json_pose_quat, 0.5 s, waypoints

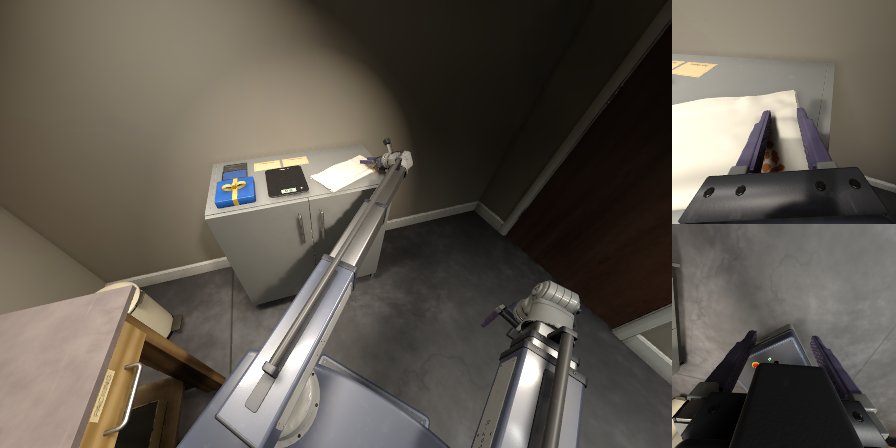R 466 -276 674, 0 0 -100, -53 -85 0, 80. L 1001 385 818, 38 84 -40, 91 -41 0, 37. Camera 32 38 1377, 63 33 -70, 47 -88 0
{"right": {"position": [0.466, -0.276, 0.674], "rotation": [0.001, 0.961, -0.276, -0.002], "gripper": 0.080}, "left": {"position": [1.001, 0.385, 0.818], "rotation": [0.298, -0.702, -0.453, -0.462], "gripper": 0.037}}

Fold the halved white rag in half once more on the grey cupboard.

{"left": {"position": [0.992, 0.390, 0.817], "rotation": [0.296, -0.704, -0.453, -0.460], "gripper": 0.029}}
